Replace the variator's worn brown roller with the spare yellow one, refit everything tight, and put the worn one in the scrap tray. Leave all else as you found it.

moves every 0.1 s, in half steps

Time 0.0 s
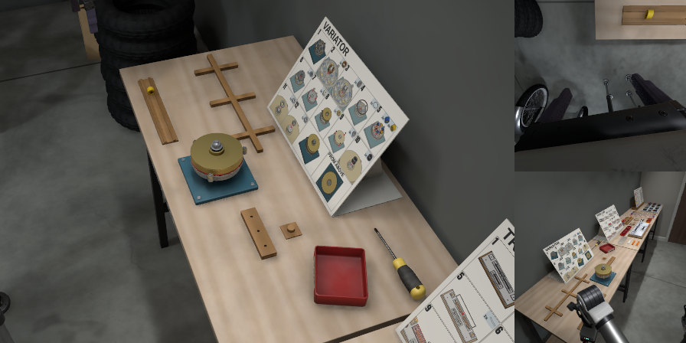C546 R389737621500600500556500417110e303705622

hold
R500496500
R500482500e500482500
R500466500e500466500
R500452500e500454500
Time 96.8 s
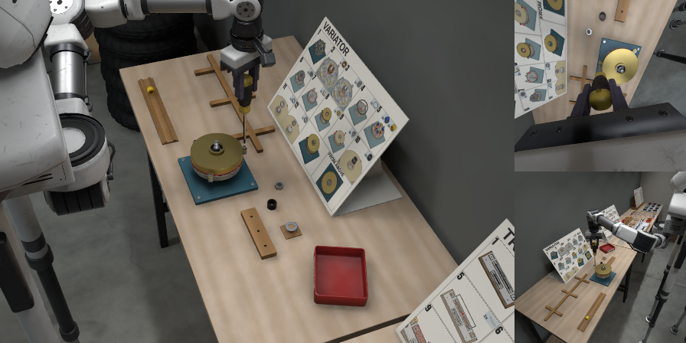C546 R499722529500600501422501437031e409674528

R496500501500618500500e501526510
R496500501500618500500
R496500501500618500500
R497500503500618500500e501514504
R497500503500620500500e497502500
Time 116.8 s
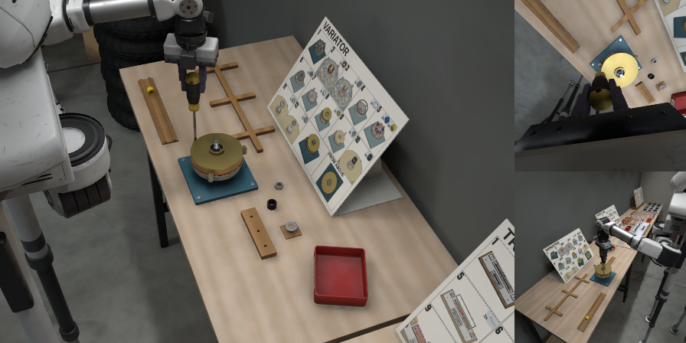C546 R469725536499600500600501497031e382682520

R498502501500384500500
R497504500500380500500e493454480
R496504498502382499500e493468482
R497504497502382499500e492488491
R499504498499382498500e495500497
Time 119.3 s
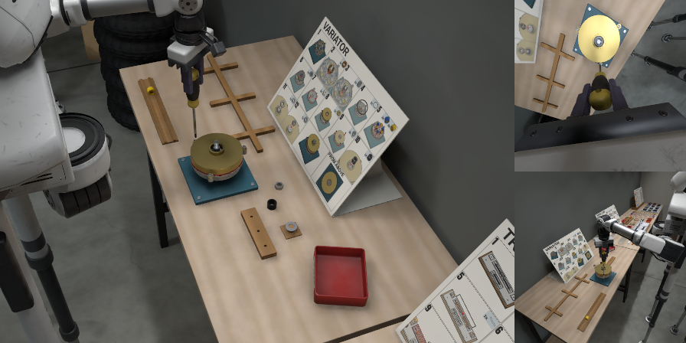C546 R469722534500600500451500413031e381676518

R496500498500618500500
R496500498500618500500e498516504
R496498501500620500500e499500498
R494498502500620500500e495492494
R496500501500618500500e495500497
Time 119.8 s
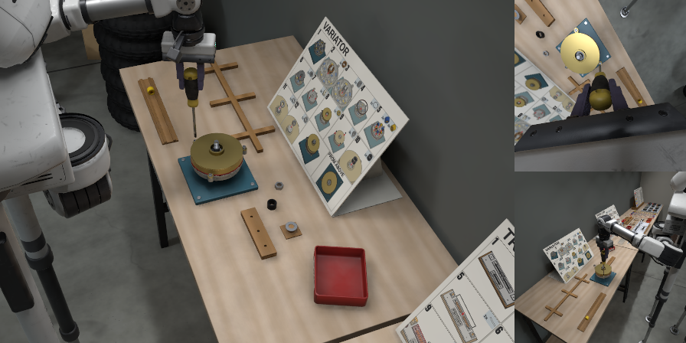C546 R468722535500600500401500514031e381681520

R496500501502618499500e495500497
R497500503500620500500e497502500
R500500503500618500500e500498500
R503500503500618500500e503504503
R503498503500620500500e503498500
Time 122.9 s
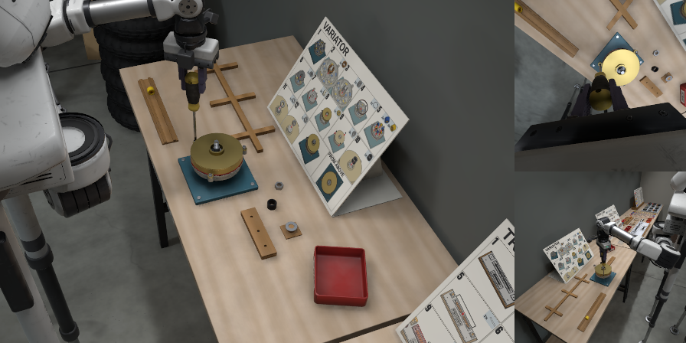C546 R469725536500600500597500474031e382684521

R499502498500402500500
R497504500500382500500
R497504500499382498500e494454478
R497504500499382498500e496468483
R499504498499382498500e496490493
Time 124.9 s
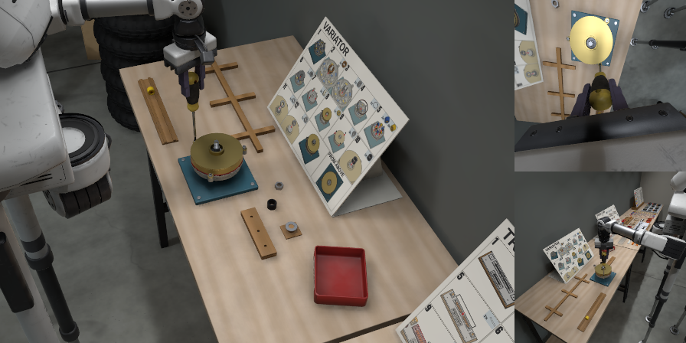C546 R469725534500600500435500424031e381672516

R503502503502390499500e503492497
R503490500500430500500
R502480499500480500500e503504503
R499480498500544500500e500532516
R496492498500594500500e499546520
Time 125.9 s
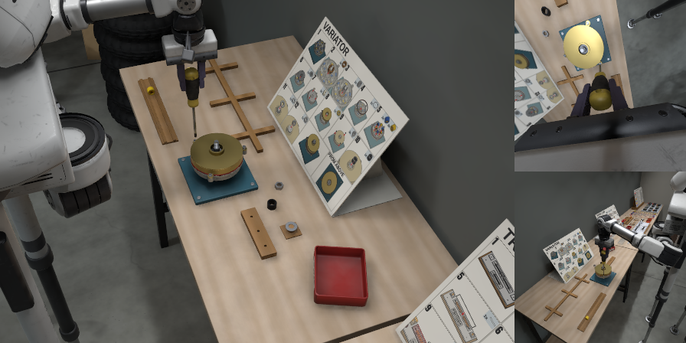C546 R469722534500600500404500471031e381681520

R497500503500618500500e500502500
R497500503500618500500e499498498
R500500503500620500500e500500500
R498500501500620500500e499498498
R500502503500618500500e501504502
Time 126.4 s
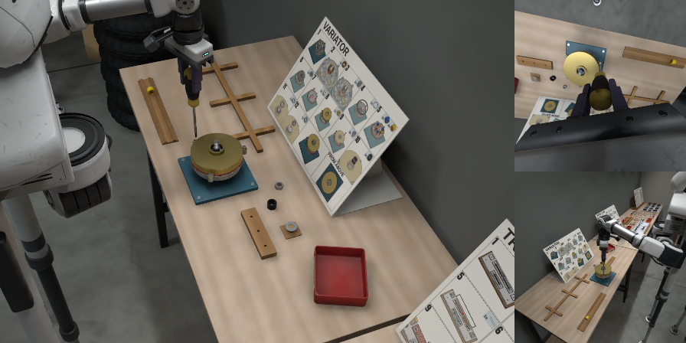C546 R468722535500600500438500579031e381681519

R498502504500618500500e500500500
R501502504500620500500e501502502
R501500502500620500500e502494499
R501500502500618500500e501502502
R503500503500618500500e500498500
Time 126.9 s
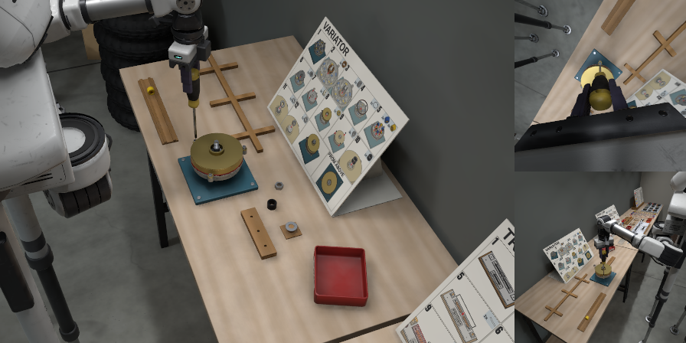C546 R468722536500600500541500591031e381681520

R503502503500620500500e501502502
R504502502500620500500e504498502
R503500500500618500500e505510506
R503500500500618500500e504498502
R504504499500610500500e503504503
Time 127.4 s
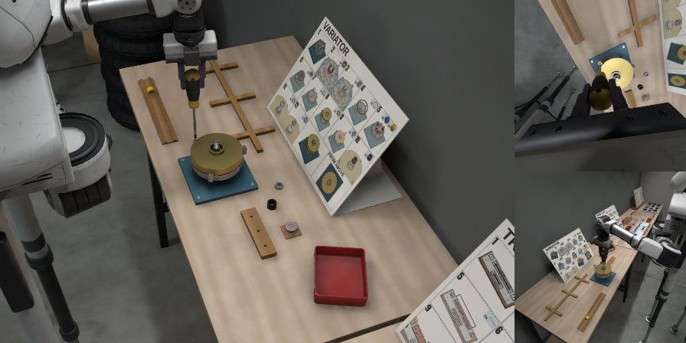C546 R469723536500600500599500517031e382682520

R503510500500570500500
R501518502500528500500
R501514502
hold
hold
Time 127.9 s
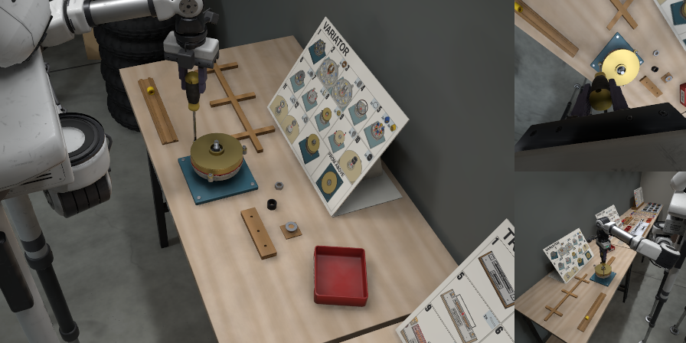C546 R469725536499600500597501474031e382684521

hold
R500506500500450500500
R497506500500402500500
R497506500500382500500
R497506500500380500500e492454478
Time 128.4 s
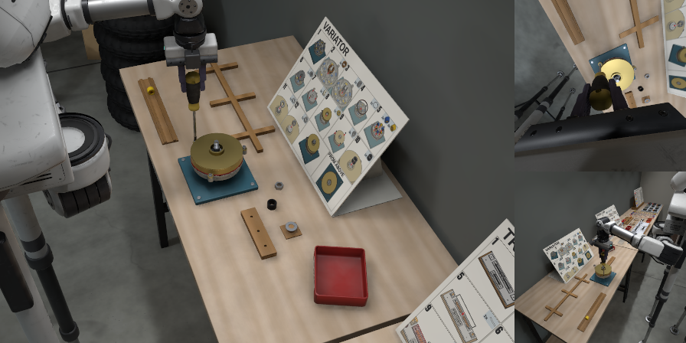C546 R469725536499600500596501528031e381679519

R499506498500378500500
R499506498500378500500e495486491
R499506498500380497500e494508500
R499504498500380497500e492510499
R500504497500378497500e493504498
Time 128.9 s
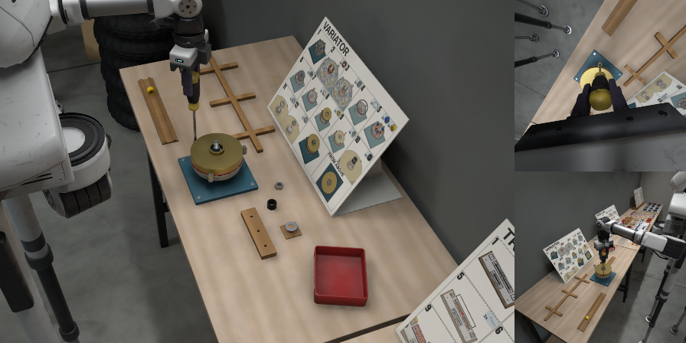C546 R468725536499600499519501598031e381673517

R500504497502378499500e495500497
R500504497502380499500e495500497
R499504498502380499500e492502497
R500504497502378499500e493510501
R500506497502378499500e495500497
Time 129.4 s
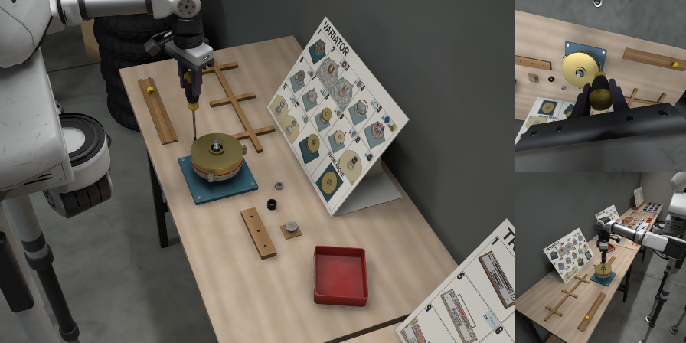C546 R468725535500600499429501571031e380674516

R502506499503378500500e497502500
R503506500503378500500e499498498
R506506500501380502500e501506504
R506506500501380502500e502494499
R504506502503378500500e501500502
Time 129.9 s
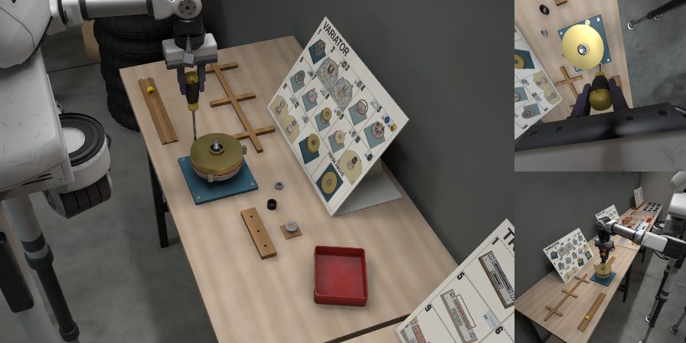C546 R469725534500600499408500460031e381673516

R504506502503378500500e500492497
R504506502501378502500e500496500
R503502503500386500500e503492497
R501492502500428500500
R500480497500480500500
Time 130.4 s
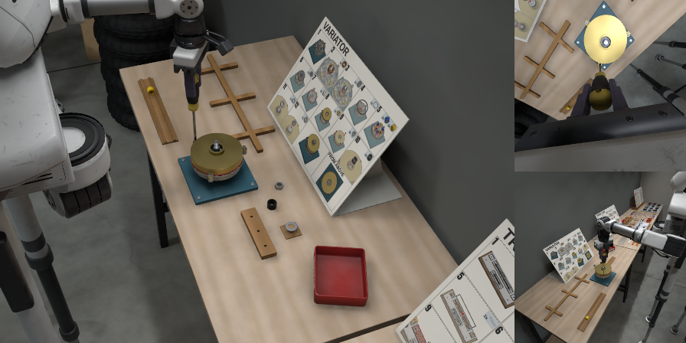C546 R470724535500600500480500402031e381671516

R499480496500542500500
R497492497500590500500
R497500500500614500500
R494500500500620500500e496538514
R494500500500620500500
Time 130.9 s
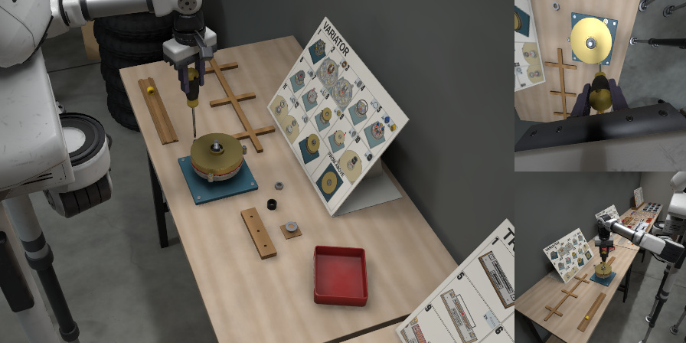C546 R469722534500600500419500442031e381678519

R494500500500618500500e498522507
R497502500500618500500e497512503
R497500503500618500500e496500498
R498500504500618500500e497502500
R498498504500618500500e499498498
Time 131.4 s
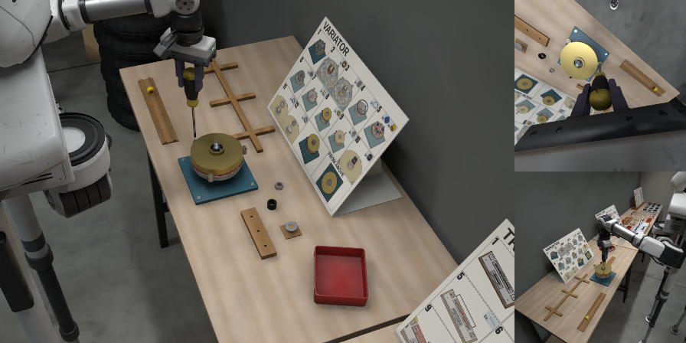C546 R468722534500600500406500535031e381681519

R500498503500620500500e500502500
R500498503500620500500e499498498
R501500504499618498500e500500500
R501500504499618498500e500498500
R502500506500620500500e503504503
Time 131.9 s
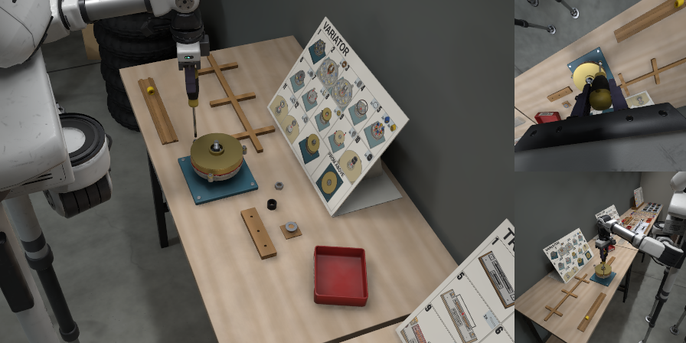C546 R468722536500600499498501600031e381681519

R504500505500620500500e504498502
R505500503500618500500e505502503
R504502502500618500500e503494500
R503502500500620500500e501500502
R502502499500620500500e500498500
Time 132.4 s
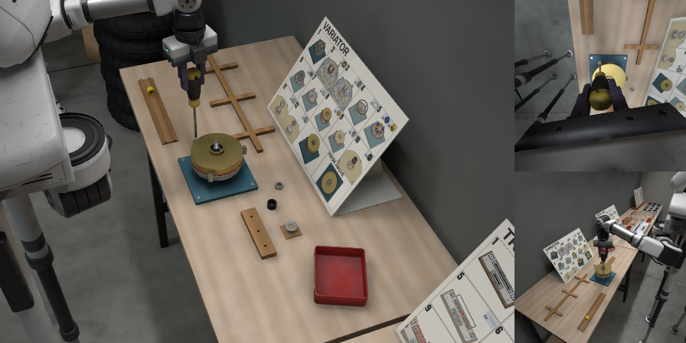C546 R469722536500600500588500547031e382681520

R503504497500618500500e501502502
R503504497500610500500
R502510499500570500500
R500516500500528500500
R500514500
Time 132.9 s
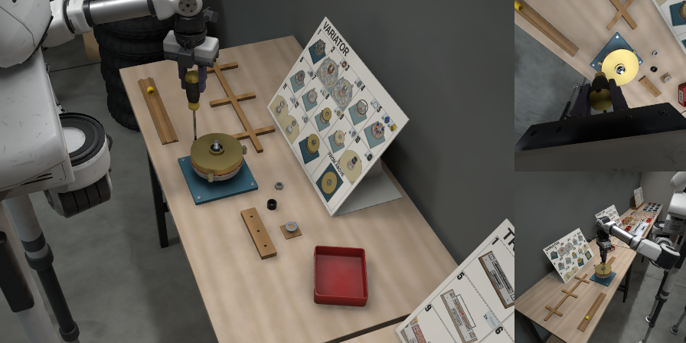C546 R469725536500600500597500474031e382685521

hold
hold
R499504498500450500500
R497504500500402500500
R496506498499382498500e491458481
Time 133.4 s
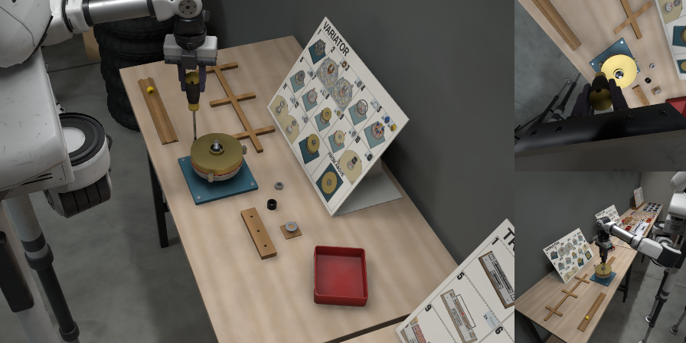C546 R469725536499600501600500508031e381682520

R496506501499380498500
R497504500497378500500
R499504498497378500500e498484491
R499504498500380500500
R499504498500380500500e496502498
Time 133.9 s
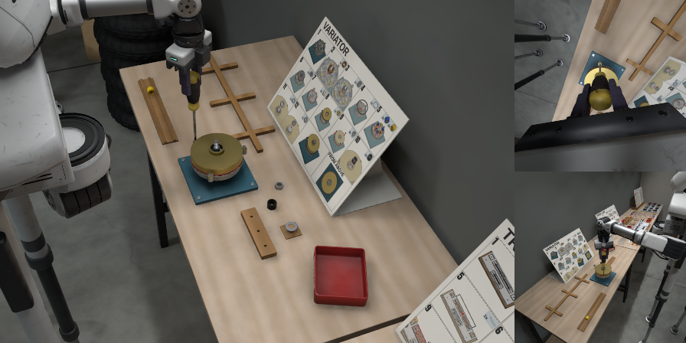C546 R468725536499600500540500592031e380673516

R499504498499378498500e494506500
R500504497502378499500e497510503
R500504497502378499500e495498497
R502504496502380499500e496502498
R500504497502380499500e497506500
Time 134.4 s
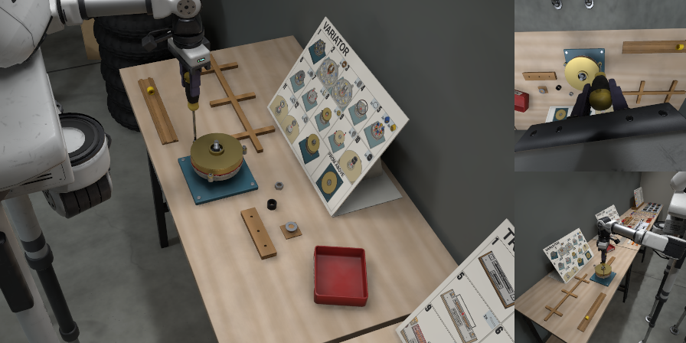C546 R468725535500600500437500578031e380673516

R502504499502380499500e497504500
R503504500502378499500e500500500
R504504499500378500500e500496500
R504504499500378500500e503504503
R503504500502378499500e502498499
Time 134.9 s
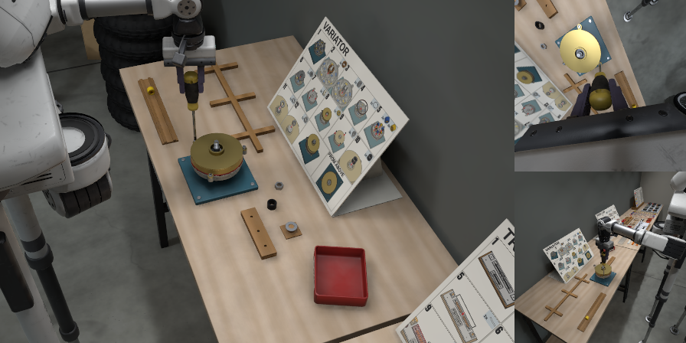C546 R468725534500600500402500480031e380673516

R503504500501380502500e501502502
R503504500501380502500e502494499
R503504503500378500500e503490497
R503502503500386500500e502494499
R501492502500428500500
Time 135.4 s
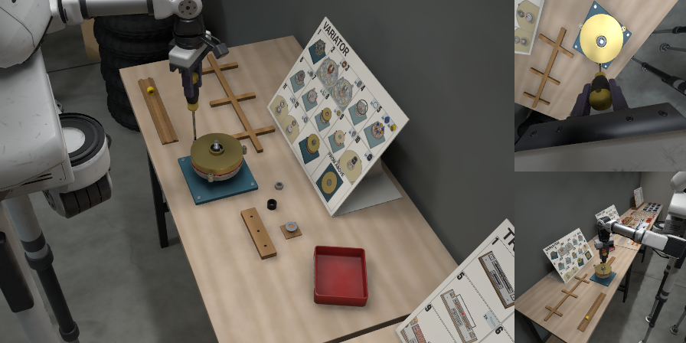C546 R469725534501600500462500408031e381672516

R503482500501480502500
R500482500500542500500
R499492498500590500500
R497498500500614500500
R496500498500618500500e499536514
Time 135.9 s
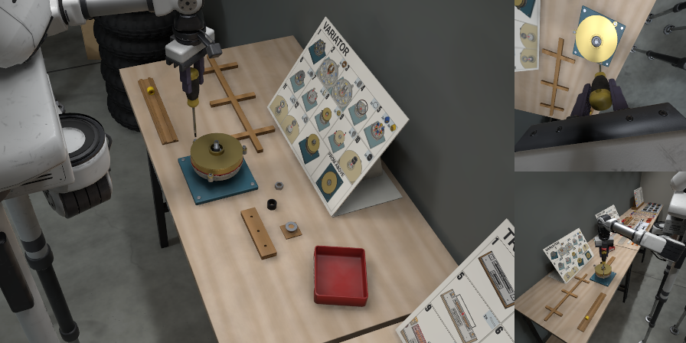C546 R469722534500600500433501425031e381677518

R496500498500620500500
R496500498500620500500e498514504
R496500501500618500500
R496500501500618500500e497498497
R497500503500618500500e497504500
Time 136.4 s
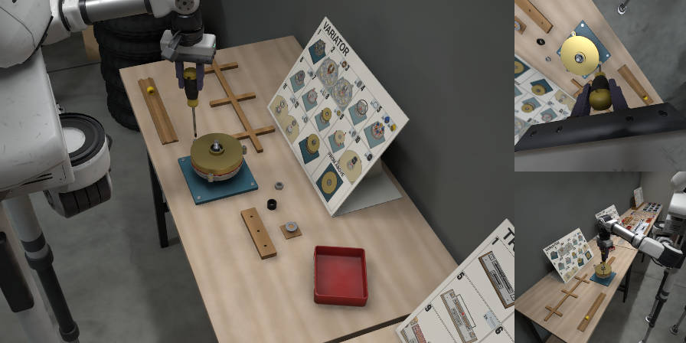C546 R468722534501600500403501525031e381681520

R497500503500618500500e496492495
R498500504500620500500e498504501
R500498506500620500500e499496498
R501498504500618500500e503506503
R501500504500618500500e502494499
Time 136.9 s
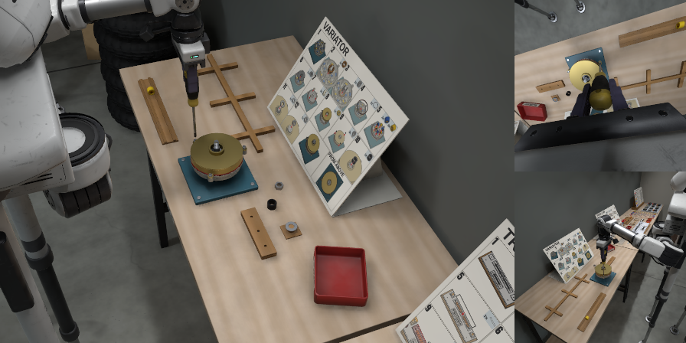C546 R467722535500600499467501594031e381681520

R504500505500620500500e503504503
R504498505500618500500e503494500
R503500503500618500500e503504503
R501500502500618500500e502494499
R504504502500620500500e503504503
